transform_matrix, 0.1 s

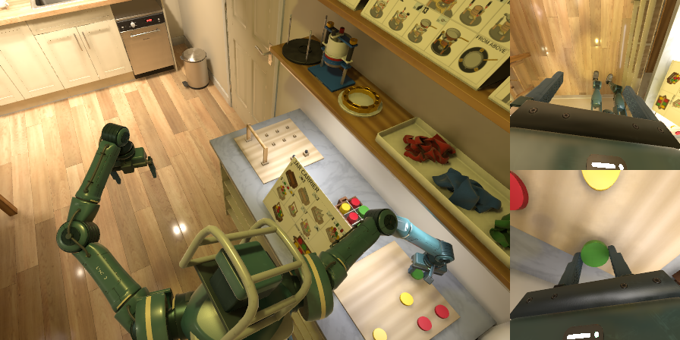R 88 -752 41, 0 0 -100, 51 86 0, 48. L 530 262 418, 0 0 -100, 0 -100 0, 110. Base. Camera -180 13 1274, 60 -15 -79, -23 -97 1
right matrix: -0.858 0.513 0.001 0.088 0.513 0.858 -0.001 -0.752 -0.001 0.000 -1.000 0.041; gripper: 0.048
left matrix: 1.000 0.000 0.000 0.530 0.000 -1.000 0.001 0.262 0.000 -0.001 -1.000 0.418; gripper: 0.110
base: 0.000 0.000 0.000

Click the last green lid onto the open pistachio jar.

right matrix: -0.859 0.513 0.001 0.119 0.513 0.859 0.001 -0.733 0.000 0.001 -1.000 0.072; gripper: 0.038
left matrix: 1.000 0.000 0.000 0.530 0.000 -1.000 0.000 0.262 0.000 0.000 -1.000 0.418
